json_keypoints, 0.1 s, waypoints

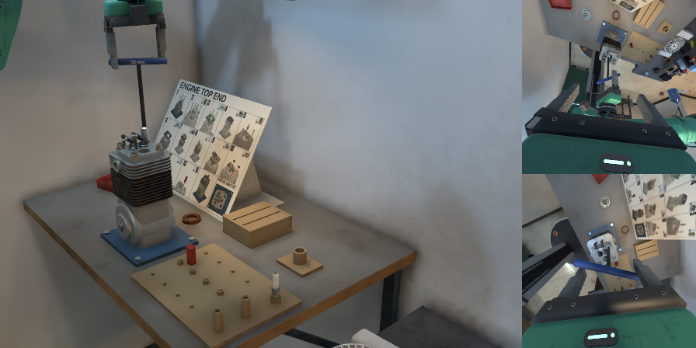R 432 -78 395, 0 0 -100, 91 -41 0, 90. L 603 -61 559, -55 -7 -83, -1 -100 9, 110. Base. Camera -347 -987 610, 74 56 -38, 60 -80 -1
{"right": {"points": [431.8, -77.6, 515.2, 381.8, -55.6, 395.0, 482.2, -100.4, 395.3]}, "left": {"points": [669.6, -52.7, 658.5, 602.7, -125.6, 564.5, 604.1, 3.9, 552.9]}, "base": [0.0, 0.0, 0.000]}

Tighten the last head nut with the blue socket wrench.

{"right": {"points": [431.7, -77.8, 515.7, 400.4, -62.8, 395.7, 463.2, -93.5, 395.8]}, "left": {"points": [669.9, -53.6, 658.2, 602.8, -125.2, 563.4, 604.3, 4.4, 553.5]}, "base": [0.9, -0.3, 0.000]}
